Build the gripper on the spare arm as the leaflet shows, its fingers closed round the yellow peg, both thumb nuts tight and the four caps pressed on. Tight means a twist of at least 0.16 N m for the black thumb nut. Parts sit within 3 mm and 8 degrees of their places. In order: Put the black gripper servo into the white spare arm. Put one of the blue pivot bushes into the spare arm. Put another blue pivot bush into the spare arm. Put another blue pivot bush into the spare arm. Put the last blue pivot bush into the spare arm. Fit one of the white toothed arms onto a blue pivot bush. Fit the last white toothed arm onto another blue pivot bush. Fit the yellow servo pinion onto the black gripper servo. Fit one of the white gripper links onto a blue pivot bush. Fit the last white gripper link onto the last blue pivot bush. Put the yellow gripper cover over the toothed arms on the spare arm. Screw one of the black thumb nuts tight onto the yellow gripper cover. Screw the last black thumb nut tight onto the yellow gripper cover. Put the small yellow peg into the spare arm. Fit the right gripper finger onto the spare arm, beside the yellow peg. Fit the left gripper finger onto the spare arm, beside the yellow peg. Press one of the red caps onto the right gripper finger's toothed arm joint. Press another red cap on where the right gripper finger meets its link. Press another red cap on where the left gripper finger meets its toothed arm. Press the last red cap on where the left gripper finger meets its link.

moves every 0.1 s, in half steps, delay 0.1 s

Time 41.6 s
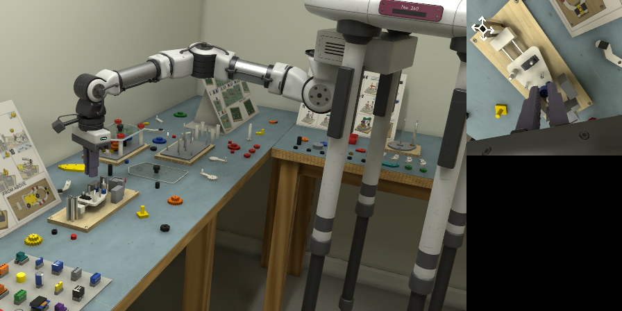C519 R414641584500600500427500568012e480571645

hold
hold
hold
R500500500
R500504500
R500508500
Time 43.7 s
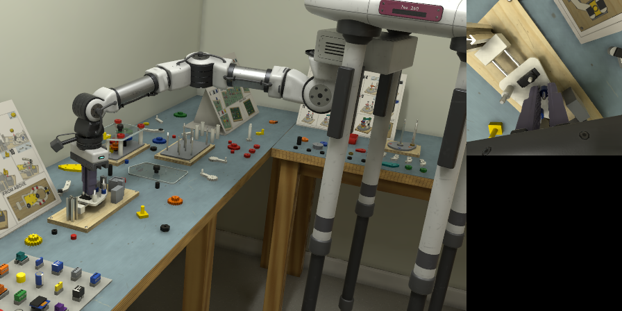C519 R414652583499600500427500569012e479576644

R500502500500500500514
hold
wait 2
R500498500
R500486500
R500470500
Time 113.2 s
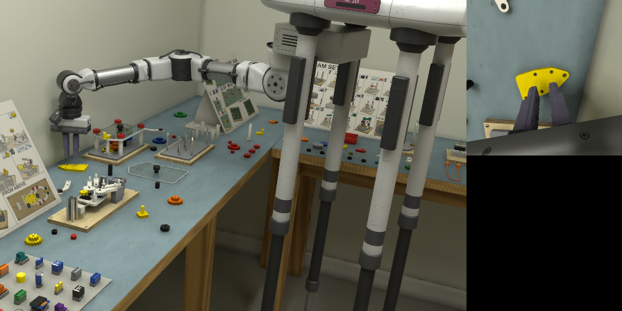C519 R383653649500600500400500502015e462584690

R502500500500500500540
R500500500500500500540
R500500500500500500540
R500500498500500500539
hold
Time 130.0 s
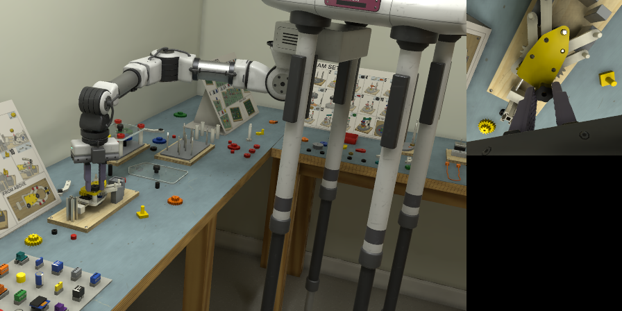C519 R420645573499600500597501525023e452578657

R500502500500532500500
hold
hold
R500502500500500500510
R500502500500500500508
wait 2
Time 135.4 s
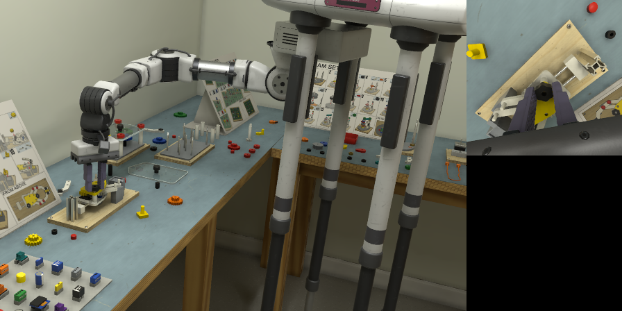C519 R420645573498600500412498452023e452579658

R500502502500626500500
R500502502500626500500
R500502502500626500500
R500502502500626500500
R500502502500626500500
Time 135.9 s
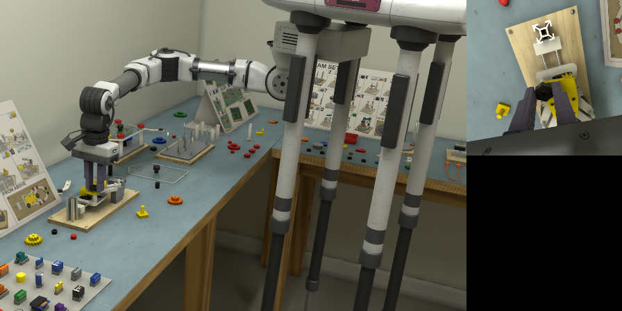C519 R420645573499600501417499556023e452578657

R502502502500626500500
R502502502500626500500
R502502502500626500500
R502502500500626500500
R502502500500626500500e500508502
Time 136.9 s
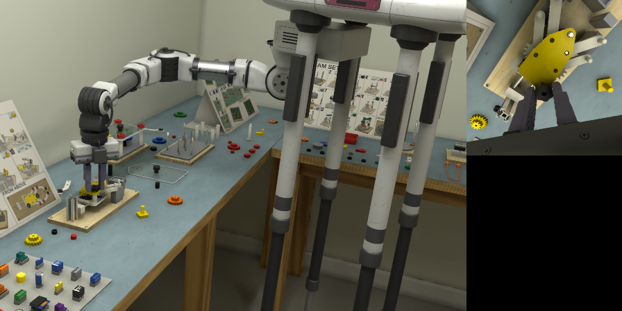C519 R420645573500600500594500535023e452578657

R502500500500576500500
R502500500500532500500
hold
hold
R502500500500498498510
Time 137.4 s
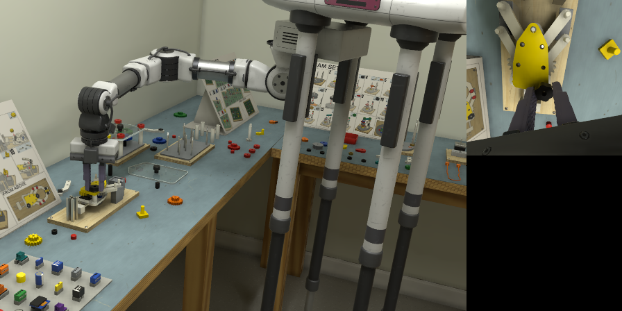C519 R420645573500600500600500501023e452577657

R502500500500498500508
hold
hold
R500500500500492498500
R498500500500452498500
R498500500500408500500
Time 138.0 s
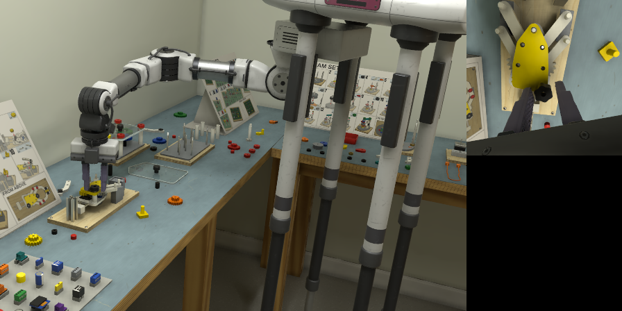C519 R420645573501600500599499513031e452578657

R500500502500380500500
R500500502500376500500
R498500502500376500500
R498500500500376500500
R500500500500374500500
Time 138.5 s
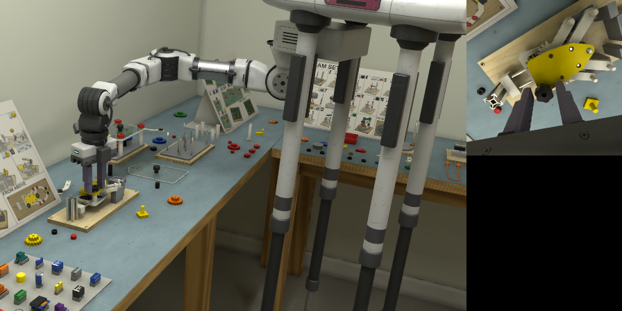C519 R420645573500600501537499593031e452577657

R500500500500374500500
R500500500500374500500
R500500500500374500500
R500500500500374500500
R498500500500376500500e500510502
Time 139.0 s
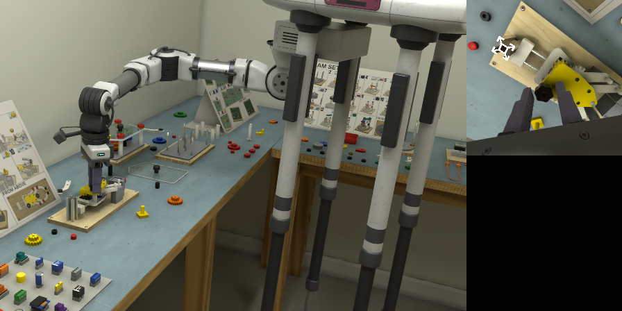C519 R420645573499600501434498575031e452577657

R498500500500376500500
R500500500500374498500
R500498500500374500500
R500500500500374500500
R500500500500376500500
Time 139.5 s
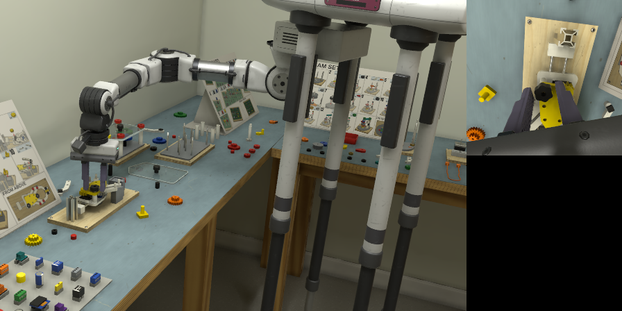C519 R420645573498600500403498477031e452578658

R500500500500374498500
R500500498500374500500
R500500498500374500500
R500500500500376500500
R500500500500376500500
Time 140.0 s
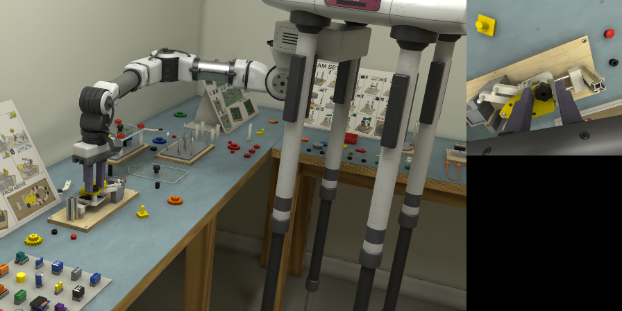C519 R420645573499600499476499403031e452578658

R500500500500374500500
R500500500500382500500
R500500500500422500500
hold
hold
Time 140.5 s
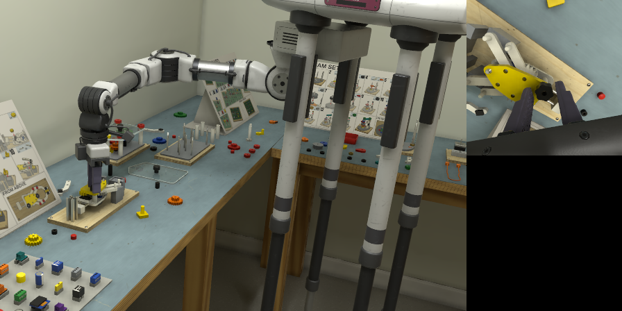C519 R420645573500600499551499414031e452578658

hold
R500500500500500500469
hold
hold
hold
hold
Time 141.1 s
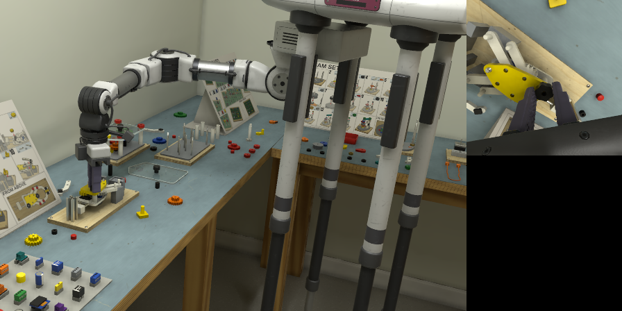C519 R420645573500600499551499414023e452578658

hold
R500500500500526500500
R500500502500572500500
R500500502500610500500e500504502
R500500502500624500500
R500500502500626500500
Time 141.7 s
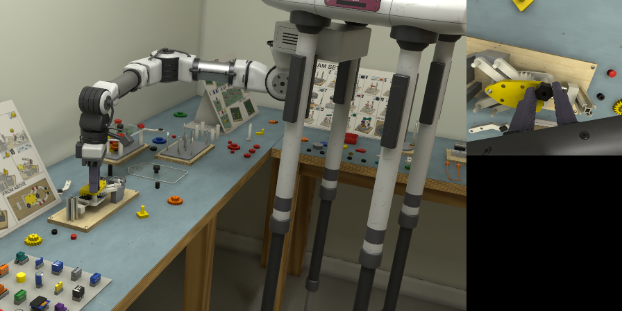C519 R420645573499600499489499401023e452579658

R502500502500624500500
R502500502500624500500
R502500502500626500500
R502500502500626500500
R502500502500626500500
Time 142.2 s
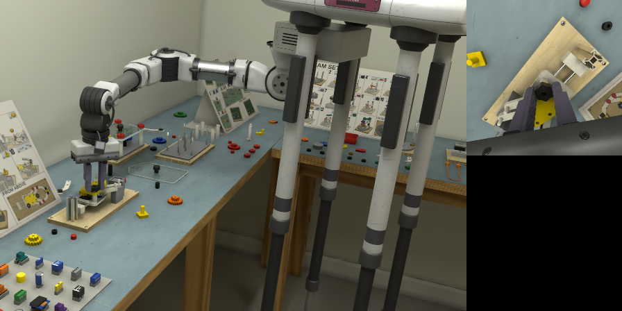C519 R420645573498600500407498463023e452578658

R502500500500626500500e500506500
R502500500500626500500
R502500500500624500500
R502500500500624500500
R502500500500626500500
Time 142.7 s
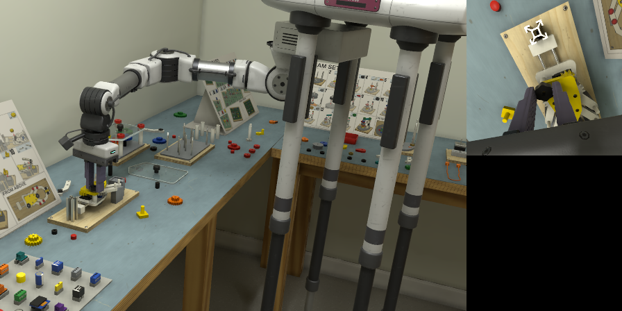C519 R420645573498600501424498565023e452578657

R502500500500626500500
R502500500500626500500
R502500500500626500500
R502500500500626500500
R500500500500626500500
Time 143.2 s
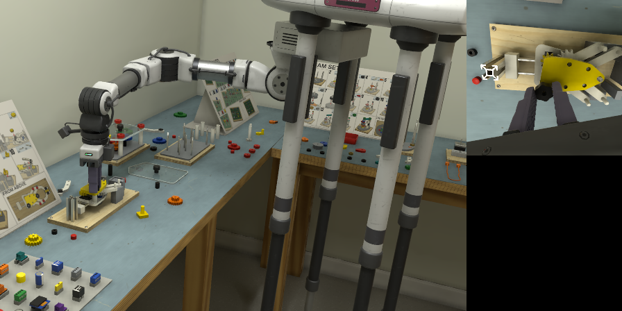C519 R420645573500600501523499597023e452577657

R500500500500626500500
R500500500500626500500
R500500500500624500500e500506502
R500500500500624500500
R500500500500600500500
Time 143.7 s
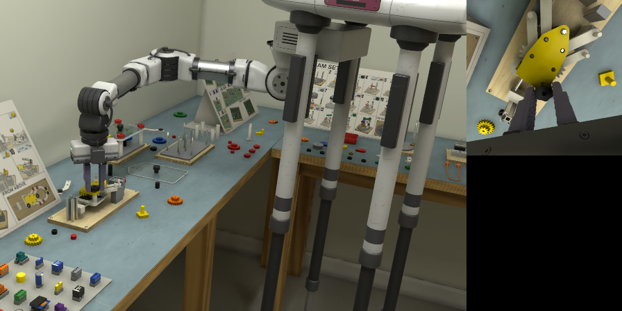C519 R420645573500600500597500525023e452578657

R500500500500554500500
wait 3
R500500500500500500510
R500500500500500500508
hold
hold
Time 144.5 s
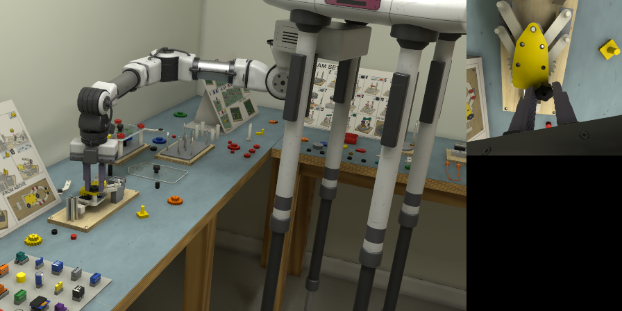C519 R420645573500600500600500501023e452578657

hold
hold
R500500500500474500500
R500500500500428500500
R500500500500390500500
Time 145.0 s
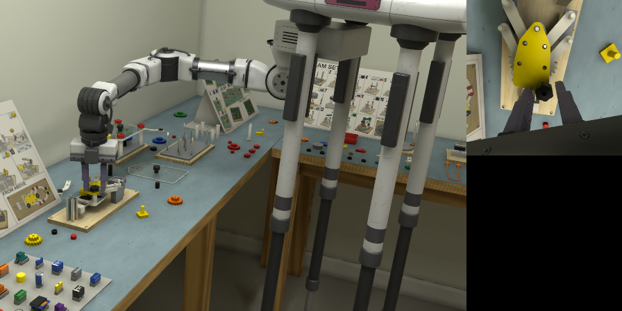C519 R420645573500600500597500522031e452578657

R500500502500376500500
R500500502500376500500
R500500502500376500500
R500500500500374500500
R500500500500374500500
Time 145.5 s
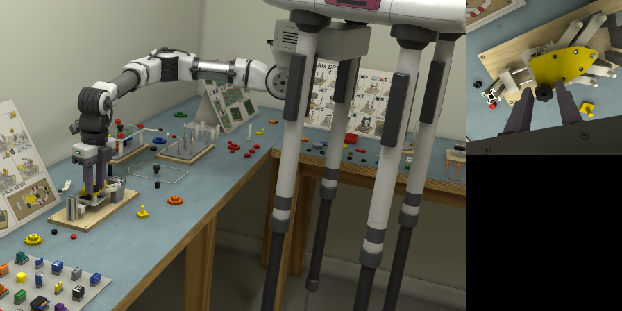C519 R420645573500600501526499596031e452578657

R500500500500374500500
R500500500498376500500
R500500500498376500500
R500500500500374500500e500510502
R500500500500374500500
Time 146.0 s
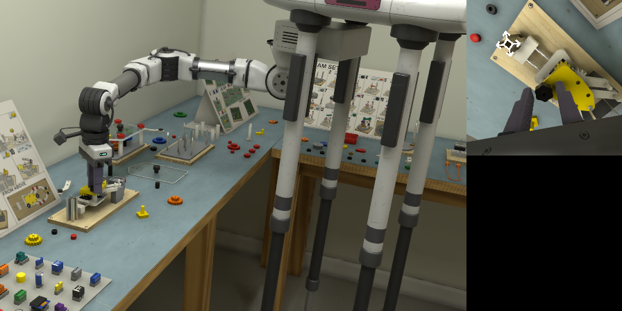C519 R420645573499600500427499568031e452578657

R500500500500374500500
R500500500500374500500
R500500500500374500500
R500500500500376500500
R500500500500376500500
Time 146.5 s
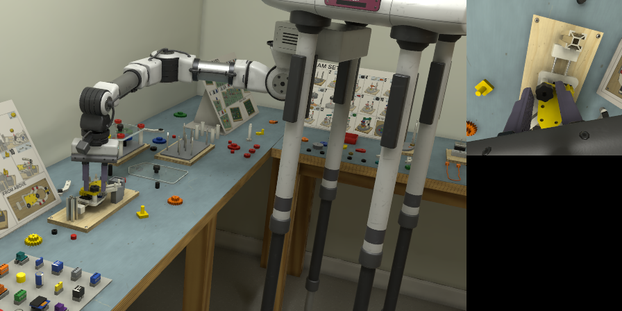C519 R420645573499600500406499466031e452578658

R500500500500374500500
R500500500500374500500
R500500500500374500500
R500500500500374500500
R500500500500374500500
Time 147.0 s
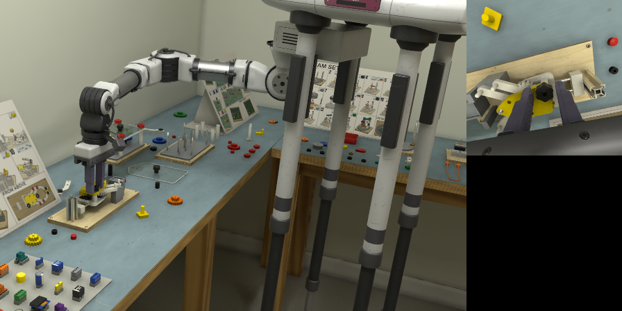C519 R420645573499600499487499401031e452578658

R500500500500376500500
R500500500500402500500
R500500500500446500500
hold
hold
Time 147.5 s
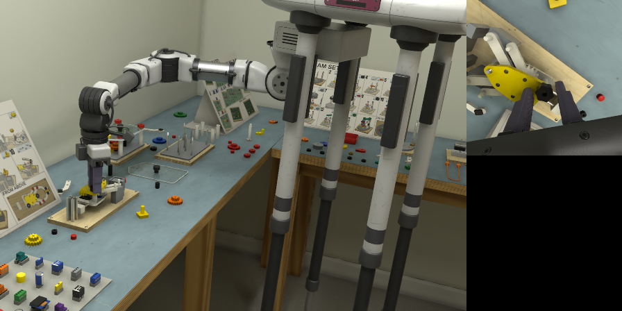C519 R420645573500600499552499414031e452579658

hold
R500500500502502500469
hold
R500500500500500500500
hold
hold
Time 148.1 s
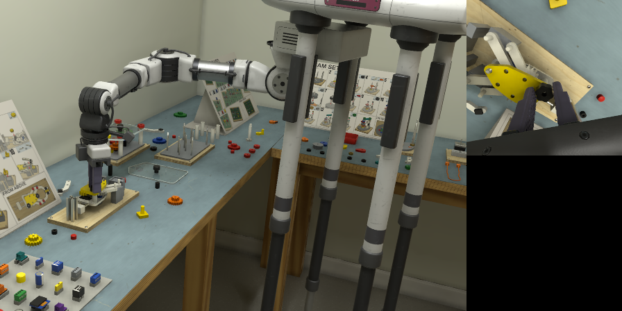C519 R420645573500600499551500414023e452578658

hold
R500500500500526500500
R500500500500572500500
R500500500500610500500e498506502
R500500500500624500500
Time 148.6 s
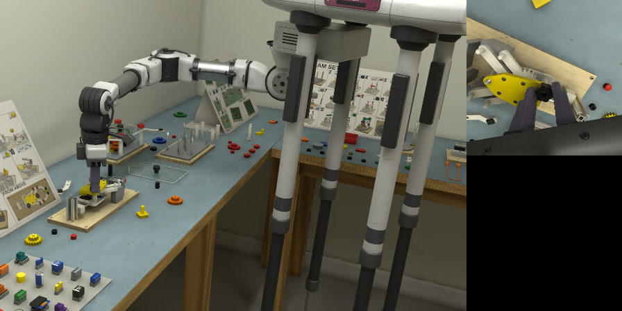C519 R420645573499600499511499401023e452579658

R500500500500626500500
R500500500500624500500
R500500500500624500500
R500502500500626500500
R500502500500626500500
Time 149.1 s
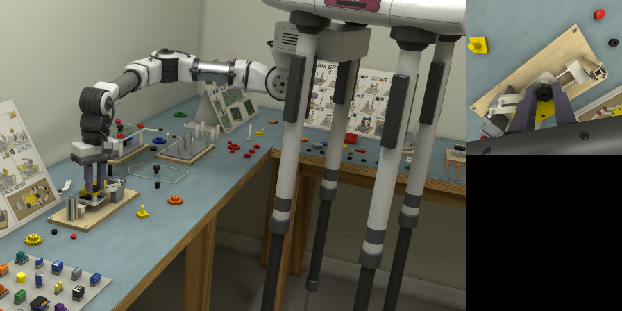C519 R420645573499600500417499444023e452578658

R500502500500626500500
R500502500500626500500
R500500500500626500500
R500500500500626500500e498506500
R500502500500626500500
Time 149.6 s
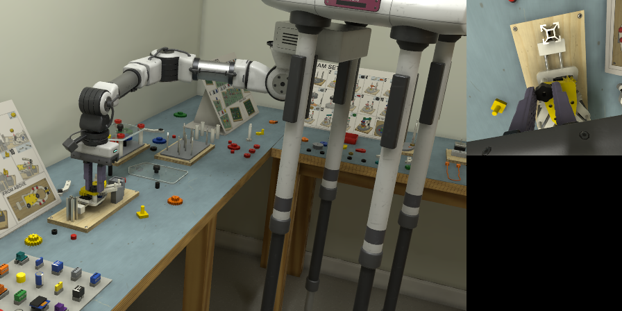C519 R420645573499600500412499548023e452578657

R500502500500626500500
R500502500500624500500
R500502500500624500500
R500500500500626500500
R500500500500626500500
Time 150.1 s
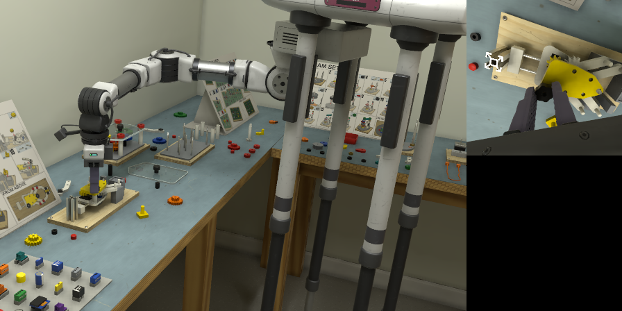C519 R420645573500600500501500600023e452578657

R500500500500626500500
R500502500500626500500
R500502500500626500500
R500502500500626500500
R500500500500626500500e500506502
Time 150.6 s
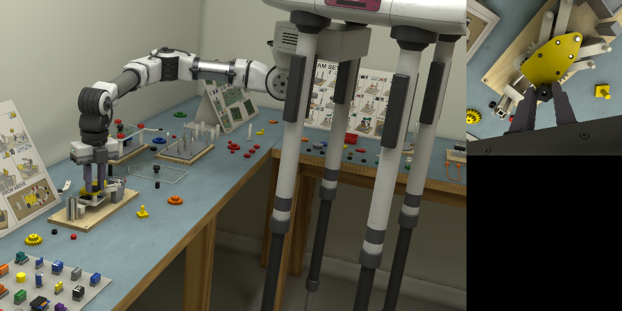C519 R420645573500600500589500545023e452577657

R500500500500600500500
R500500500500552500500
hold
R500500500500502500500
hold
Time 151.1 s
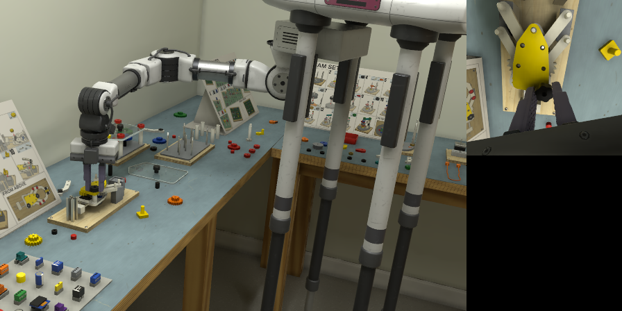C519 R420645573500600500600500501023e452578657

hold
R500500500500500500510
R500500500500500500508
hold
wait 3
R500500500500492500500
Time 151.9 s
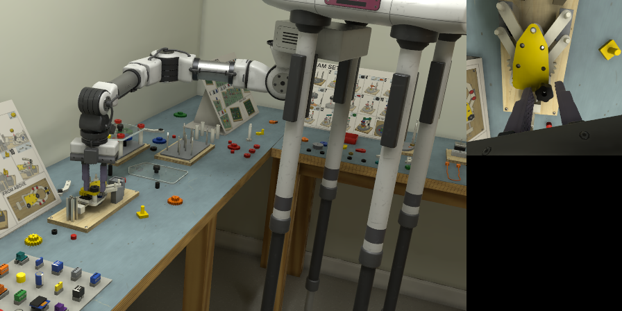C519 R420645573500600500600500501031e452578657

R500500500500450500500
R500500500500406500500
R500500498500380500500
R500500498500376500500
R500500500500374500500
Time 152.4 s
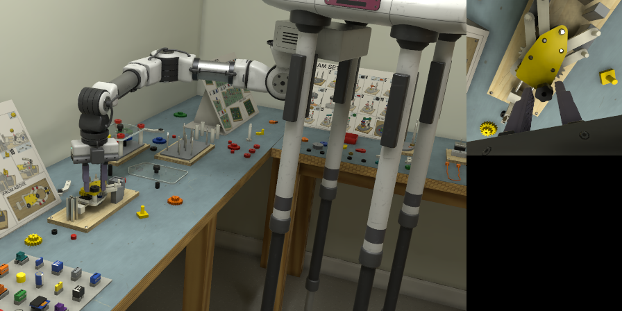C519 R420645573500600500579500561031e452578657

R500500502502374500500
R500500502502374500500
R500500500500376500500
R500500500500376500500
R500500500500374500500
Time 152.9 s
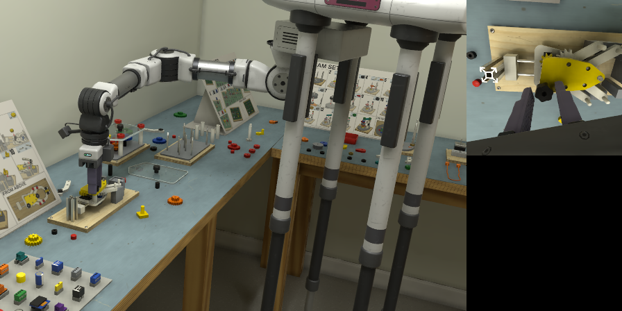C519 R420645573499600501483499599031e452578657

R500500500500374500500
R500500500500374500500
R500500500500376500500
R500500500500376498500e500510502
R500500500500374498500
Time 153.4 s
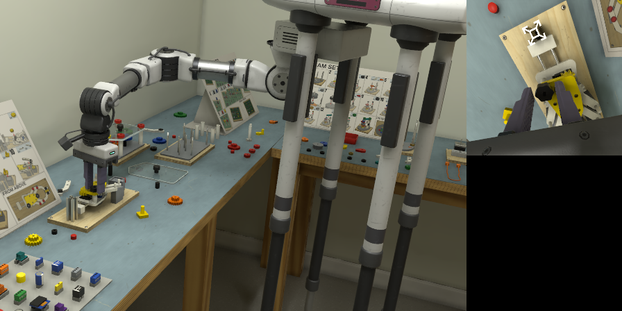C519 R420645573498600501405498531031e452578657

R500502500500374498500
R500500500498374500500
R500500500498374500500
R500500500500374500500
R500500498500374500500
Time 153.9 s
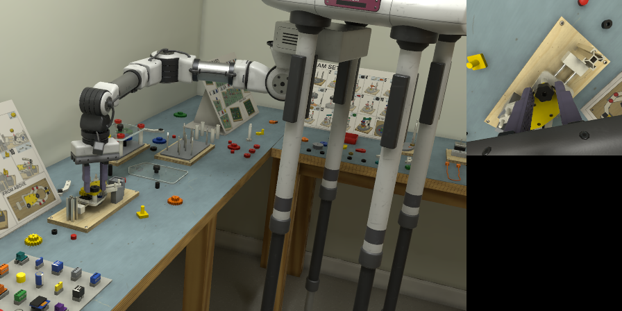C519 R420645573499600499429499429031e452579658

R500500498500376500500
R500500500500376500500
R500500500500374500500
R500500500500382500500
R500500500500422500500
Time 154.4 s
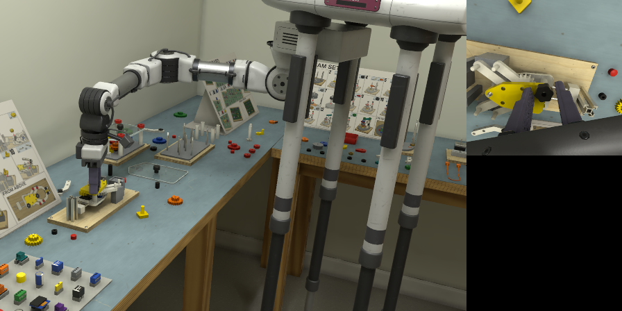C519 R420645573500600499530499404031e452579658

hold
hold
hold
R500500500500500500469
hold
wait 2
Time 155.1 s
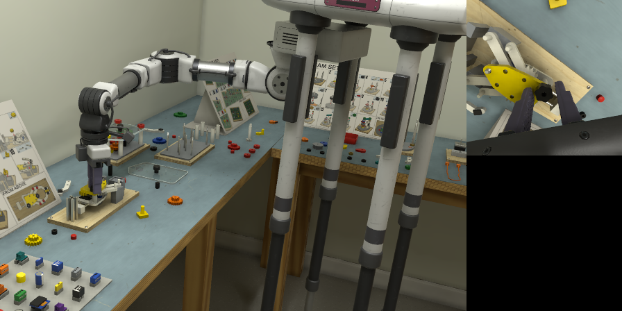C519 R420645573500600499551499414031e452579658

hold
hold
hold
hold
R500500500500524500500
R500500500500568500500
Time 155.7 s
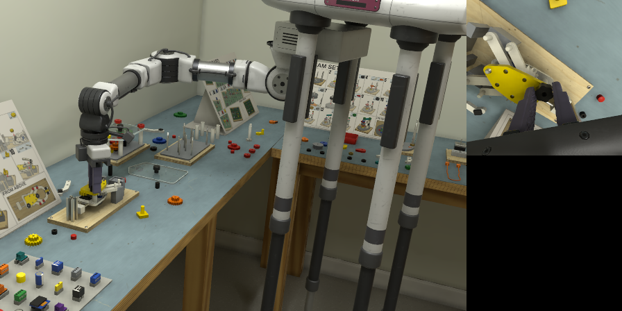C519 R420645573500600499547499412023e452579658

R500500500500602500500
R498500500500614500500
R498500500500616500500e498504498
R498500500500616500500
R498500500500616500500
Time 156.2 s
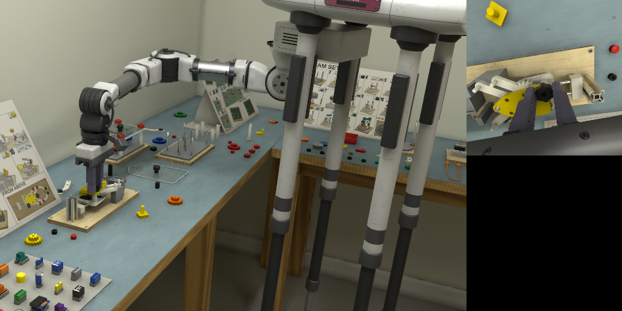C519 R420645573499600499456499410023e452579658

R498500500500616500500
R498500502500616500500
R498500502500616500500
R498500502500616500500
R500500502500616500500
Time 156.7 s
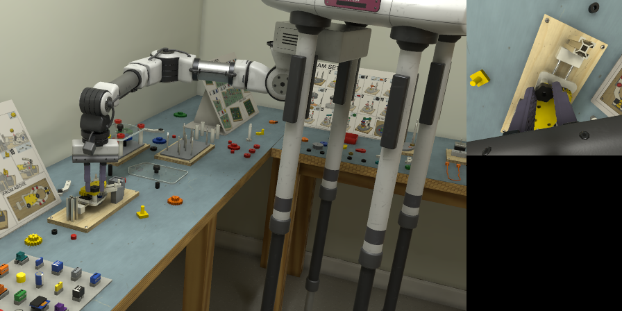C519 R420645573499600500401499490023e452578658

R500500502500616500500e498506498
R500500502500616500500
R500500502500616500500
R500500502502616500500
R500500502500616500500
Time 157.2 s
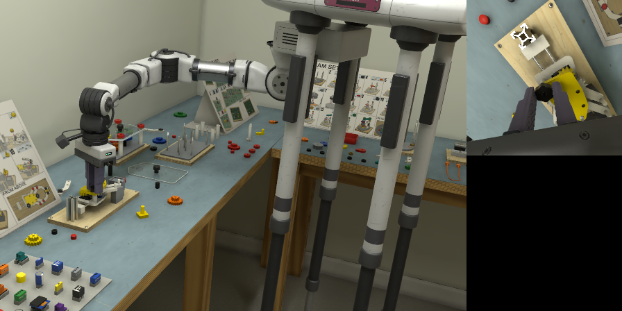C519 R420645573499600500438499578023e452579657

R500500502500616500500
R500500502500616500500
R500500502500616500500
R502500502500616500500
R502500502500616500500
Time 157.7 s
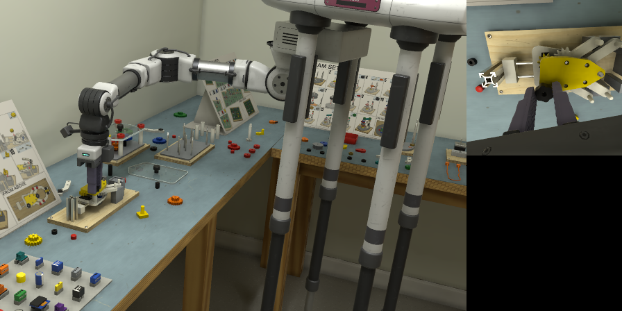C519 R420645573499600501533500594023e452578657

R502500500500608500500
R502500500500594498500
R502500500500574498500
R500500502500554500500
R502500502500532500500
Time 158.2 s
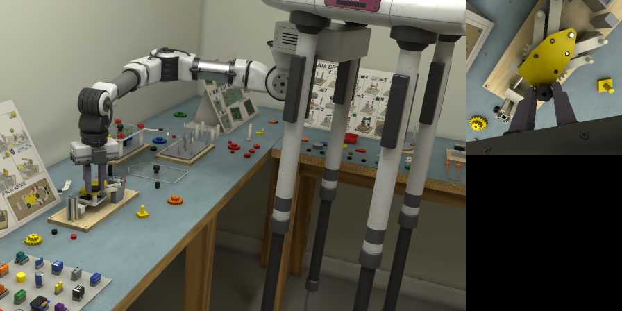C519 R420645573500600500588500548023e452577657

R502500500500516500500
hold
hold
R502500500502510498500e500510500
R502500500500516498500
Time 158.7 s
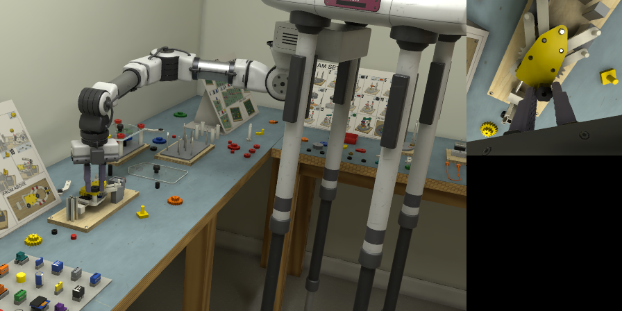C519 R420645573500600500592500540023e452578657

R502500500500514498500
hold
hold
R502500500500502500513
hold
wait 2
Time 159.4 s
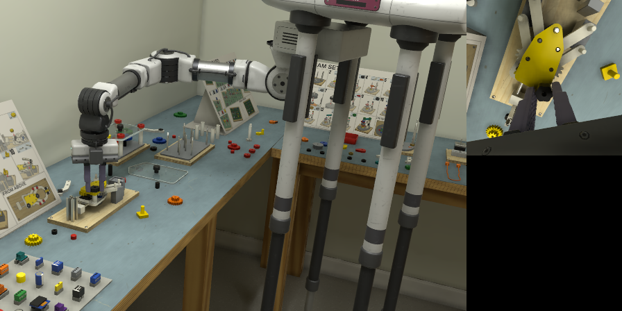C519 R420645573500600500594500534023e452579657

hold
hold
R498498502
R499478506500496500500
R503458517500486500500
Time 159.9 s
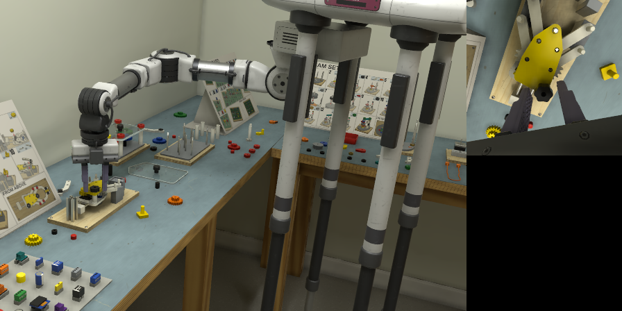C519 R420644574500600500594500534036e452578658

R509454547498460500500
R514466581498434498500
R516478610496416497500
R518482618497406495500
R519486623497400495500
